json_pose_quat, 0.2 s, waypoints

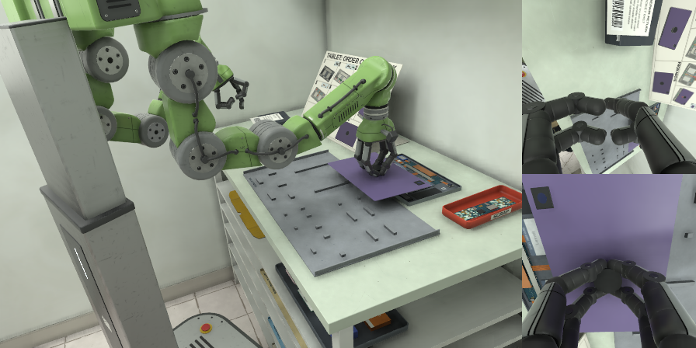R 510 -351 53, -1 0 -100, -88 47 1, 0, tips 20 -10 144, 18 5 145, -18 5 145, -18 -7 145. L 470 131 179, 35 -34 -87, 75 -45 48, 0, tips 0 0 147, 18 -11 108, -18 -11 108, -18 11 109. Base. Camera -306 -848 540, 58 68 -45, 72 -68 -12
{"right": {"position": [0.510, -0.351, 0.053], "rotation": [0.003, 0.516, -0.857, -0.003], "gripper": 0.000, "thumb": [0.020, -0.010, 0.144], "index": [0.018, 0.005, 0.145], "middle": [-0.018, 0.005, 0.145], "ring": [-0.018, -0.007, 0.145]}, "left": {"position": [0.470, 0.131, 0.179], "rotation": [0.242, 0.850, 0.463, 0.072], "gripper": 0.000, "thumb": [0.000, 0.000, 0.147], "index": [0.018, -0.011, 0.108], "middle": [-0.018, -0.011, 0.108], "ring": [-0.018, 0.011, 0.109]}, "base": [0.000, 0.000, 0.000]}

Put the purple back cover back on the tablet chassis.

{"right": {"position": [0.538, -0.367, 0.053], "rotation": [0.001, 0.517, -0.856, 0.001], "thumb": [0.018, 0.009, 0.134], "index": [0.018, -0.026, 0.124], "middle": [-0.018, -0.025, 0.125], "ring": [-0.018, 0.028, 0.123]}, "left": {"position": [0.470, 0.132, 0.179], "rotation": [0.241, 0.850, 0.463, 0.072], "index": [0.018, -0.012, 0.108]}}
